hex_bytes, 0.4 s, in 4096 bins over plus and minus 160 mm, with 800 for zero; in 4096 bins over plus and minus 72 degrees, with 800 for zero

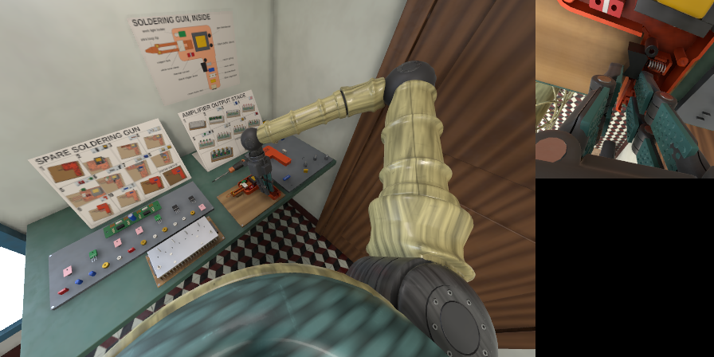R -5 605 505, 23 94 -24, 73 0 68, 16. Base. Head -27 47. Camera 1455, 0 73 68, 100 0 0

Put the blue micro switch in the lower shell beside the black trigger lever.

7FB7FB8018017FC801BAC800800800800800
